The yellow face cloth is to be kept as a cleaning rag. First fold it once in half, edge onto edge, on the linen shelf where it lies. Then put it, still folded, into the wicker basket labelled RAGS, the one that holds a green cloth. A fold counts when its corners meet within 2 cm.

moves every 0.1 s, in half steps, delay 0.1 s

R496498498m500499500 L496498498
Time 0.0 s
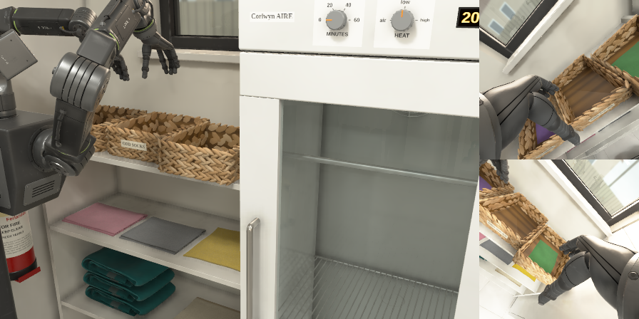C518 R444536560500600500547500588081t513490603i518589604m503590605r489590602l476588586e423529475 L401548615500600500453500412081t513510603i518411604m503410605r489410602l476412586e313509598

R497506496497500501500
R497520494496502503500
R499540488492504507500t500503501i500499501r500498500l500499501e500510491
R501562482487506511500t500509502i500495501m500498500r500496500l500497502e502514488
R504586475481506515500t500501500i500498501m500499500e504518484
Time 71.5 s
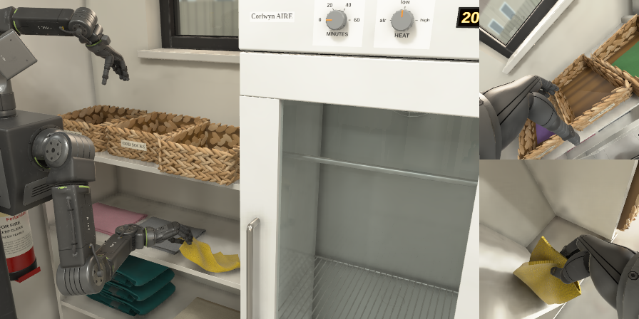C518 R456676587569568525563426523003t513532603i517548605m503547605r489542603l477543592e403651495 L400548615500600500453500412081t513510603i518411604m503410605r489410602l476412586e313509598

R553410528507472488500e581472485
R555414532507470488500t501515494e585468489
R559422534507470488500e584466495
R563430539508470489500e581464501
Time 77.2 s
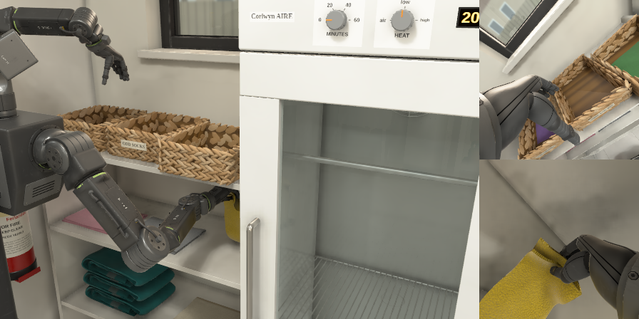C518 R491650615557557559540418541002t514533603i517549606m503547605r489541603l477543592e440639507 L401548615500600500453500412081t513510603i518411604m503410605r489410602l476412586e313509598

R452546449490498510500
R453550452488498509500
R456554456487498511500t500515494
R457556458486498513500m501495498
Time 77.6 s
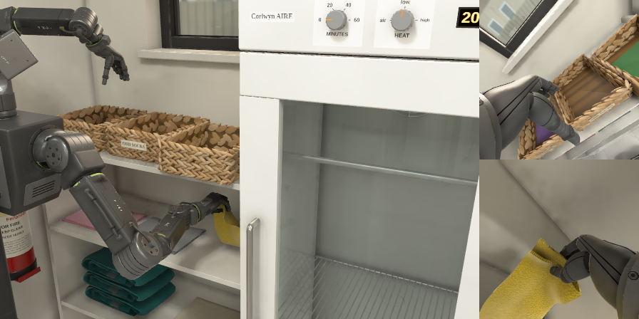C518 R483658606553564556544423546003t515533603i517549606m503547605r489541603l477543592e437638498 L401548615500600500453500412081t513510603i518411604m503410605r489410602l476412586e313509598

R461558463486498513500
R463562464486498513500e493492476
R465564468483500514500
R467564469483500514500
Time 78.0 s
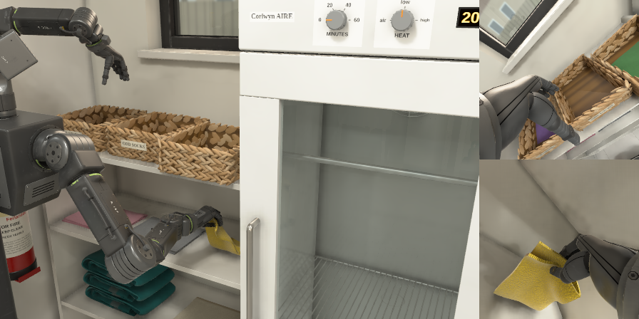C518 R477669600547572551549431553003t515532604i517548605m503547605r489541603l477543592e434637493 L401548615500600500453500412081t513510603i518411604m503410605r489410602l476412586e313509598

R470562472483500514500
R470560475485500515500
R473558479486500513500m500495498
R475556482486500513500
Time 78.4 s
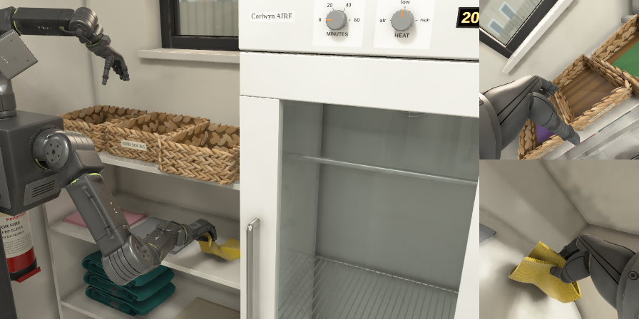C518 R472680595541580544555440558003t515532604i517548605m503546605r489541603l477543592e433637490 L401548615500600500453500412081t513510603i518411604m503410605r489410602l476412586e313509598

R477552483486500513500
R478550486487500511500e504498505
R482544488488500509500e506498506
R483538489491500509500
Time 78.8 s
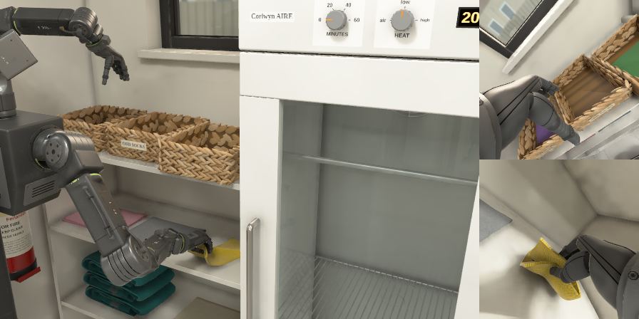C518 R468690592535586537559449563003t515532604i517548605m503546605r489541603l477543592e432638490 L401548615500600500453500412081t513510603i518411604m503410605r489410602l476412586e313509598

R487530491492500507500
R489520494494500506500l500499500
hold
Rt500517493i500489496
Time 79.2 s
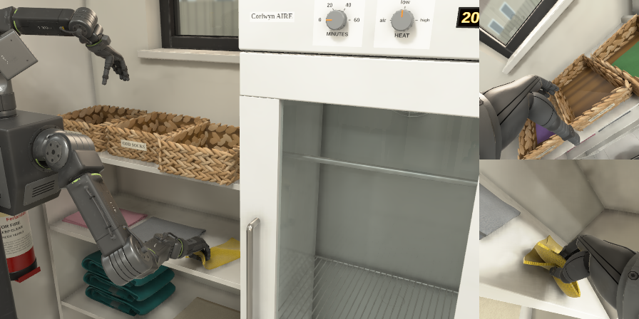C518 R466695591532589534561454565003t515531604i517547605m503546605r489541603l476543592e432638491 L401548615500600500453500412081t513510603i518411604m503410605r489410602l476412586e313509598

hold
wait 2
R496500498496500503500t500516494i499491497l500501500
R496502495493500505500t499509497i499496498m500499499r500504500l499504500
R494502494492500507500t498500500i499502500m500504500r500509500l500508500
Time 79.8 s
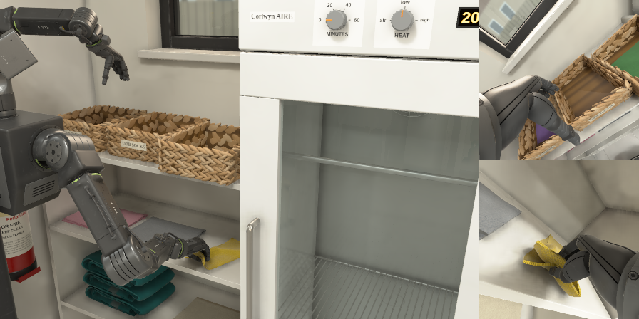C518 R466695591531589533561455565003t515531604i518547605m503546605r489541603l477542592e433638491 L401548615500600500453500412081t513510603i518411604m503410605r489410602l476412586e313509598

R494502494491500509500t498498500i499503500
R494500494491500509500t498494500i500506500m501507500r500507499l501507500
R493500496491500509500t498496500i500504500m501504500r500504500
R493502496491500509500t499493500i500506500m500507500r500507500l500507500
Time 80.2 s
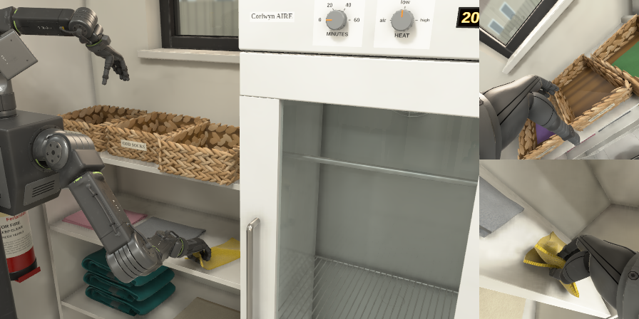C518 R465696590527592528563461567010t513528604i517551605m503550605r489550602l477550592e436636492 L401548615500600500453500412081t513510603i518411604m503410605r489410602l476412586e313509598

R494502494491500509500t500497500i500502500m500502500r500504500l500505500
R494500494491498509500t500495500i500505500m500505500r500506500l500507500
R494498494490498510500t500498500i500502500m500502500r500503500l500503500
R494498494488500509500t500494500i500506500m500506500r500506500l500506500
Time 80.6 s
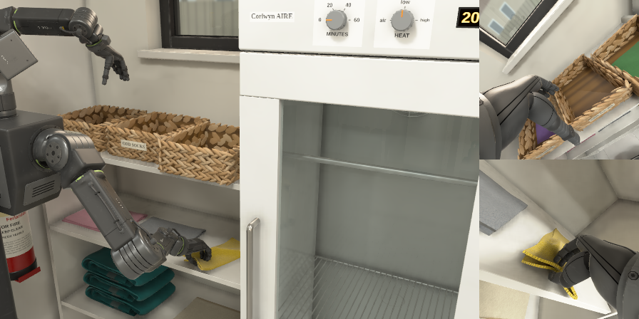C518 R464696589522595523565468569021t513523604i518556605m504556605r489556602l477558592e439634492 L401548615500600500453500412081t513510603i518411604m503410605r489410602l476412586e313509598

R494498494488500509500t500498500i500502500m500502500r500502500l500502500
R493498496488500509500t500494500i500506500m500506500r500506500l500506500
R493498496490500510500t500498500i500502500m500502500r500502500l500502500
R494496494490500510500t500493500i500506500m500506500r500507500l500507500
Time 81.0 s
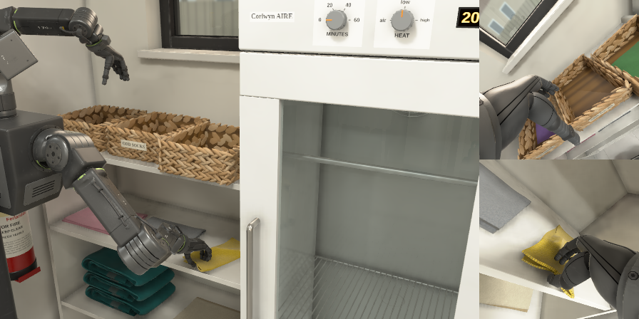C518 R464697588516597517566477571030t512518604i518561605m504561605r489561602l477563592e442631493 L401548615500600500453500412081t513510603i518411604m503410605r489410602l476412586e313509598

R494496494490500510500t500498500i500502500m500502500r500502500l500502500
R492498493490500510500t500493500i500507500m500506500r500507500l501505500
R494498494491500509500t500498500i500502500m500502500r500501500l500501500
R493492496493500505500t500494500i500506500m500506500r500505500l500505500
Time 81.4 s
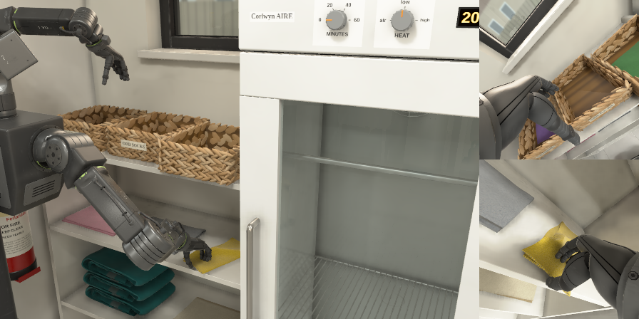C518 R463697587510599511567485572040t512513604i518566605m504566605r489567602l477568592e445629495 L401548615500600500453500412081t513510603i518411604m503410605r489410602l476412586e313509598

R495484497t500498500i500501500m500502500r500501500l500502500
R494472494t500493500i500506500m500506500r500507500l500506499
R492466493t500498500i500502500m500502500r500502500l500502500
R492466493t501494500i500506500m500506500r500506500l501503500
